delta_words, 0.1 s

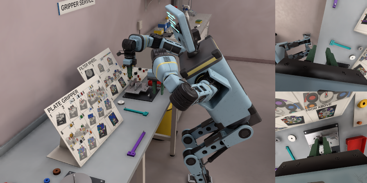R -61 700 1673, 0 100 1, 34 0 94, 14. L 104 656 1322, 1 100 -1, -94 1 34, 32. Base. Camera 828, -1 44 90, 100 1 0

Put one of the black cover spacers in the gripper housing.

R down 4 tipaway 0 close 13 L right 0
